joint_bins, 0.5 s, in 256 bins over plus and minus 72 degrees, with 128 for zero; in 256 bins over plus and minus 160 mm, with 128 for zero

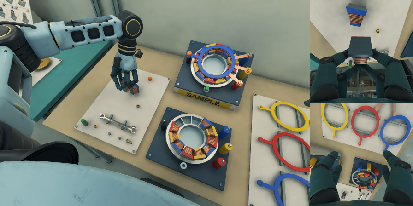R joints 132 75 -117 119 -78 91 28, 419 -305 1123, 11 3 -99, -96 -25 -11, 97, tips 19 -58 132, 19 55 133, -19 55 133, -19 -55 133. L joints 87 54 -93 95 98 -105 118, 421 286 1004, -37 9 -92, -24 -97 0, 26, tips 19 19 130, 19 -23 131, -19 -4 131, -19 5 131. Torso joints 756. Base. Camera 120 27 1443, 51 21 -83, 38 -93 0

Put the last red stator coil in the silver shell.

123 129 130 136 125 112 109 154 128 140 127 128 112 126 128 112 126 128 144 126 132 135 133 152 122 139 123 25 128 128 128 128 128 127 128 128 128 128 128 128 130 128 128 128
